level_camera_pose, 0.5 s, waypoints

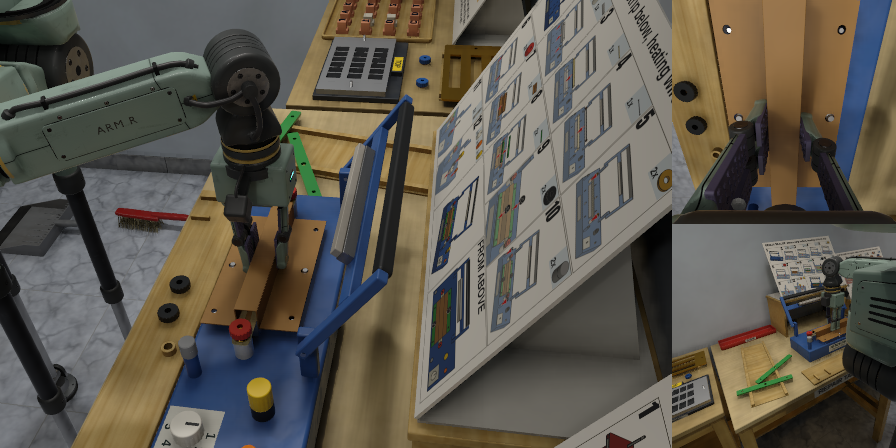R -107 560 618, 0 100 0, 99 0 -16, 26. Base. Camera 660, -2 64 77, 100 4 0
R473640405500600500599500484026 B500500500

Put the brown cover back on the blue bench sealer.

R473641405500600500599500484020
